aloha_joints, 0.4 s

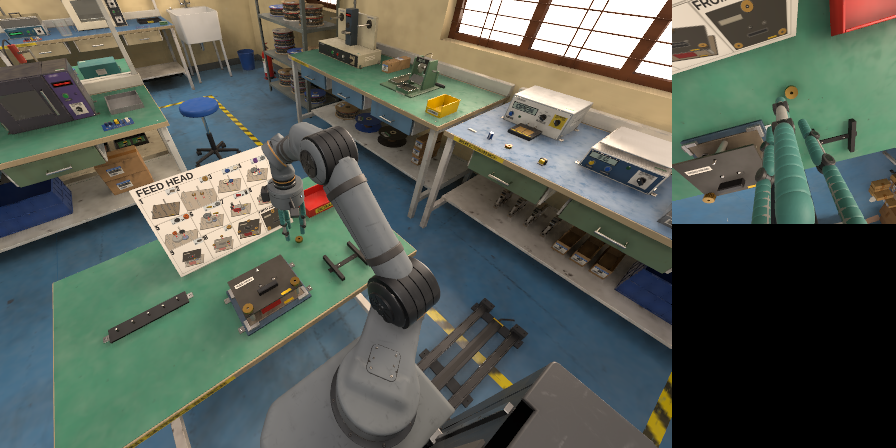R joints 57 -59 45 78 -18 68 -45, 585 -119 88, -1 0 -100, 47 -88 -1, 47. Torso joints 726. Base. Camera 5 121 761, 56 -40 -72, -58 -81 0
[1.003, -1.031, 0.790, 1.355, -0.320, 1.179, -0.786, 0.37, 0.726, 0.000, 0.000, 0.000]

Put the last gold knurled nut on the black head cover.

[0.964, -0.925, 0.874, 1.264, -0.325, 1.180, -1.069, 0.34, 0.726, 0.000, 0.000, 0.000]
